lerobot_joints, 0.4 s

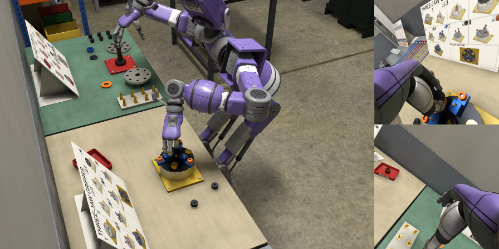R joints 132 48 -53 126 -94 114 -109, 422 -156 332, 0 0 -100, 100 0 0, 96, tips 15 -12 123, 21 106 124, 4 106 125, -13 107 122. L joints 134 74 -97 121 60 -101 99, 478 377 154, 1 0 -100, -53 -85 0, 19, tips 16 -29 124, 24 -63 125, 7 -63 125, -10 -43 56. Torso joints 363. Base. Camera 887 1447 1211, -32 -70 -64, -90 43 -2
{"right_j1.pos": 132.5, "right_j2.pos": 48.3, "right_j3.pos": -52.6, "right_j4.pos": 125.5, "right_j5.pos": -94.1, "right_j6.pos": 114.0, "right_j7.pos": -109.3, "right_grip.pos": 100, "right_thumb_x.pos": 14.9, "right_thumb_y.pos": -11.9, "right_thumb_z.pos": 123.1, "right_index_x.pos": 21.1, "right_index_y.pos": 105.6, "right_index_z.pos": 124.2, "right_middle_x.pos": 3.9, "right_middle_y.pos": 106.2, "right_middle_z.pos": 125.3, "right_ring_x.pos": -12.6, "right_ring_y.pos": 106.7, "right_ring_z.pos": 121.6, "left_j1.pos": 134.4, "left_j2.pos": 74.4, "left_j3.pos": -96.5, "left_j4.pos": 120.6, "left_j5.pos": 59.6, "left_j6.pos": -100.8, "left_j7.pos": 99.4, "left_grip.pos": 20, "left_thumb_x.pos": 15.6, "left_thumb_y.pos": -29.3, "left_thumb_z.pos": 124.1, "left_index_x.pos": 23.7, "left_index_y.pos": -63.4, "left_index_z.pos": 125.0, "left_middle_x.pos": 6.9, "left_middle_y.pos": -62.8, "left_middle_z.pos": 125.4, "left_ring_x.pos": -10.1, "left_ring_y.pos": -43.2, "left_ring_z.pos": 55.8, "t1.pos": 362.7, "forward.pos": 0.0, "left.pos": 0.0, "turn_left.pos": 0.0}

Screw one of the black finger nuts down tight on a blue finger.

{"right_j1.pos": 132.4, "right_j2.pos": 48.4, "right_j3.pos": -52.5, "right_j4.pos": 125.5, "right_j5.pos": -94.1, "right_j6.pos": 113.9, "right_j7.pos": -109.4, "right_grip.pos": 100, "right_thumb_x.pos": 14.9, "right_thumb_y.pos": -11.9, "right_thumb_z.pos": 123.1, "right_index_x.pos": 21.1, "right_index_y.pos": 105.6, "right_index_z.pos": 124.3, "right_middle_x.pos": 3.9, "right_middle_y.pos": 106.2, "right_middle_z.pos": 125.3, "right_ring_x.pos": -12.6, "right_ring_y.pos": 106.7, "right_ring_z.pos": 121.6, "left_j1.pos": 131.9, "left_j2.pos": 68.3, "left_j3.pos": -96.8, "left_j4.pos": 118.6, "left_j5.pos": 60.6, "left_j6.pos": -104.7, "left_j7.pos": 109.1, "left_grip.pos": 4, "left_thumb_x.pos": 17.5, "left_thumb_y.pos": -54.4, "left_thumb_z.pos": 115.0, "left_index_x.pos": 21.6, "left_index_y.pos": -51.9, "left_index_z.pos": 121.1, "left_middle_x.pos": 6.0, "left_middle_y.pos": -49.8, "left_middle_z.pos": 119.5, "left_ring_x.pos": -10.0, "left_ring_y.pos": -43.2, "left_ring_z.pos": 55.8, "t1.pos": 362.7, "forward.pos": -0.1, "left.pos": 0.0, "turn_left.pos": 0.0}
